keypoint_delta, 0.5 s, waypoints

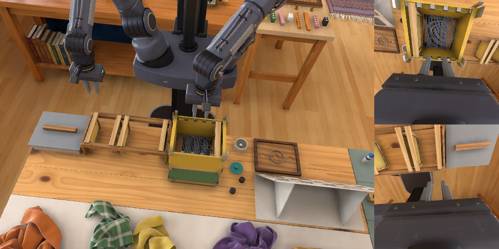R -312 878 761, 0 100 0, -100 0 9, 23. L 93 809 611, 0 100 -1, -100 0 9, 29. Camera 1122, 5 82 57, 100 -6 0

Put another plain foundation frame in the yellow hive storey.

R500500500 L407527576499499501499500501
